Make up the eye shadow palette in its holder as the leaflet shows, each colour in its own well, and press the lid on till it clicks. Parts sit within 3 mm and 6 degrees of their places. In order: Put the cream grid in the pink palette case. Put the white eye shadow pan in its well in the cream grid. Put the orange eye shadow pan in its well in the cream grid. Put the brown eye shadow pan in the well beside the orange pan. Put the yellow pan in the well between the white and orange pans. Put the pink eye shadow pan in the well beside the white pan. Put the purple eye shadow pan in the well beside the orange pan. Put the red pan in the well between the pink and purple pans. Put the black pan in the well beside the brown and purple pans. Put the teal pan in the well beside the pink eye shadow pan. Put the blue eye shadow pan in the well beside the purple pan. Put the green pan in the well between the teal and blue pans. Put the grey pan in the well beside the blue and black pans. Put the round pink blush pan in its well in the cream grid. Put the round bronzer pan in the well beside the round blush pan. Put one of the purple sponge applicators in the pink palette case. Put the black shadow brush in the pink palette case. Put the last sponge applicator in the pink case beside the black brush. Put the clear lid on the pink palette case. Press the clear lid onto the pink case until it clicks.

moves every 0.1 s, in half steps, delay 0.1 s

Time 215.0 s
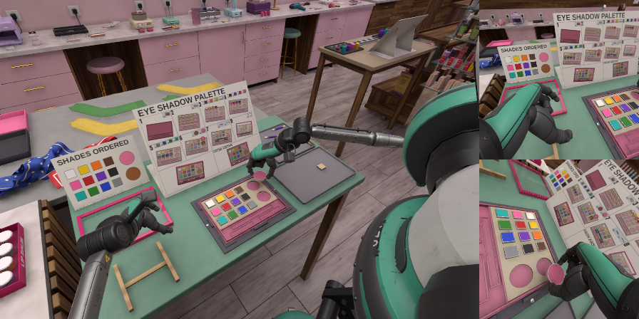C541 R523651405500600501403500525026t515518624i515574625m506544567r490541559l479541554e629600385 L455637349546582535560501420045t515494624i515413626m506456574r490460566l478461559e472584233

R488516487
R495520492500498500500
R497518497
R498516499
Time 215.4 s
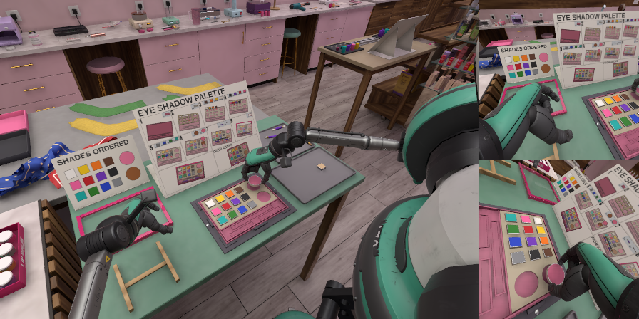C541 R519654402500600500402500519026t515518624i515574625m506544567r490541559l479541554e626603385 L455637349546582535560501420045t515494624i515413626m506456574r490460566l478461559e472584233

R499510502
hold
hold
hold
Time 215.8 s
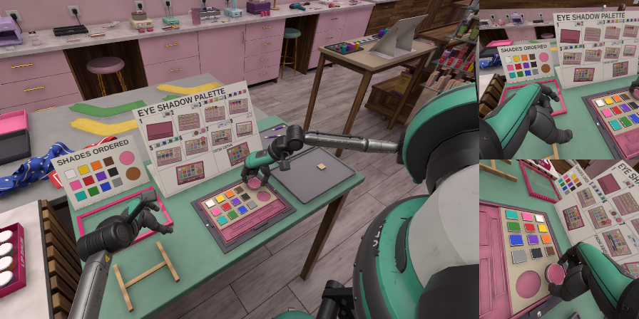C541 R519656402500600500402500519026t515518624i515574625m506544567r490541559l479541554e626604384 L455637349546582535560501420045t515494624i515413626m506456574r490460566l478461559e472584233

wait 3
R498502499
hold
R496504499
R497504497
hold
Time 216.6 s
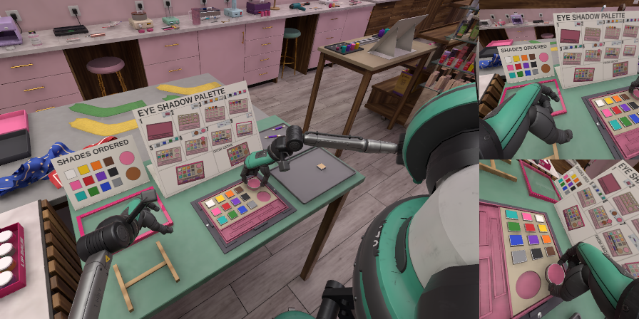C541 R518657402500600500402500519026t515518624i515574625m506544567r490541559l479541554e625604384 L455637349546582535560501420045t515494624i515413626m506456574r490460566l478461559e472584233

hold
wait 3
R502500501
hold
hold
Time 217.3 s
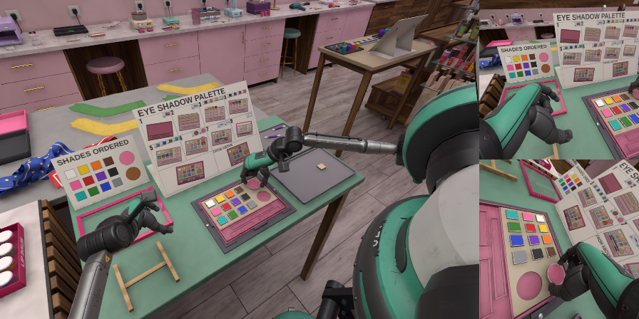C541 R518657402500600500402500519026t515518624i515574625m506544567r490541559l479541554e625604384 L455637349546582535560501420045t515494624i515413626m506456574r490460566l478461559e472584233

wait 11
R500498500
hold
hold
hold
R500498500
hold
hold
hold
R499500502
hold
hold
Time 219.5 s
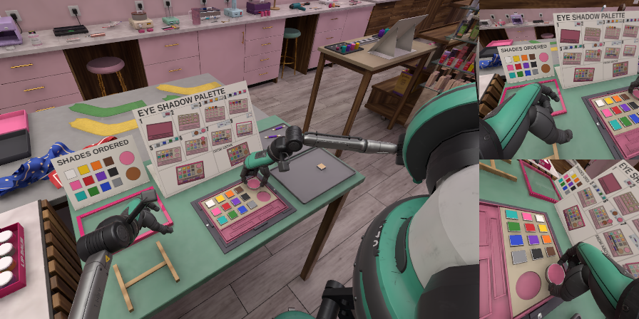C541 R518657402500600500402500519026t515518624i515574625m506544567r490541559l479541554e625604384 L455637349546582535560501420045t515494624i515413626m506456574r490460566l478461559e472584233

hold
hold
hold
R501500498
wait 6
Rt500503500i501496500
Rt500499500i500499500
Ri500501500
Rt500499500i500502500
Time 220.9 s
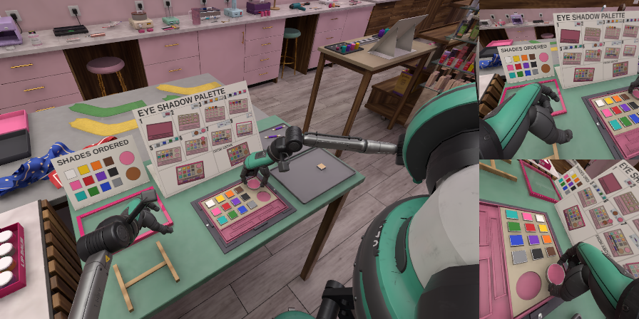C541 R518657402500600500402500519027t515517624i515575626m506544567r490541559l479541554e625604384 L455637349546582535560501420045t515494624i515413626m506456574r490460566l478461559e472584233

Rt500498500i500503500
Rt500497500i500503500
Rt500498500i500503500m500500503r500500502l500500502
Rm500500505r500499504l500498503
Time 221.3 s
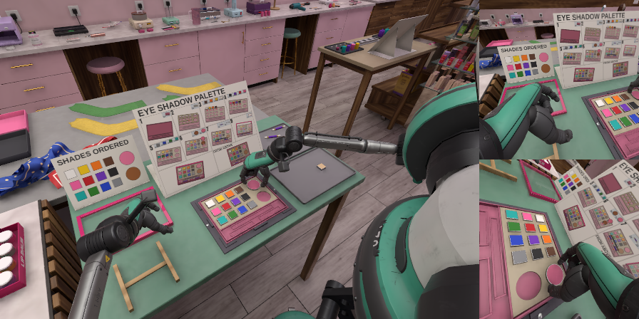C541 R518657402500600500402500519030t515515624i515577626m506544567r490541559l479541554e625604384 L455637349546582535560501420045t515494624i515413626m506456574r490460566l478461559e472584233

Rm500500506r500499504
Rr500499504l500499503
Rm500500503
hold
